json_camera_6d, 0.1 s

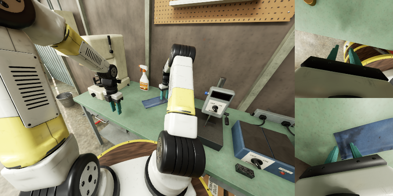R 160 -4 960, -1 82 57, -91 22 -35, 45. L -198 83 644, 0 82 57, 85 30 -43, 40. Camera 569, 0 -82 -57
{"right": {"position": [0.160, -0.004, 0.960], "rotation": [0.413, 0.522, -0.746, -0.910, 0.225, -0.347], "gripper": 0.045}, "left": {"position": [-0.198, 0.083, 0.644], "rotation": [0.520, -0.487, 0.701, 0.854, 0.297, -0.427], "gripper": 0.040}}

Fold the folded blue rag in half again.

{"right": {"position": [0.159, 0.005, 0.966], "rotation": [0.413, 0.523, -0.746, -0.911, 0.225, -0.346], "gripper": 0.031}, "left": {"position": [-0.198, 0.083, 0.644], "rotation": [0.520, -0.487, 0.701, 0.854, 0.297, -0.427], "gripper": 0.040}}
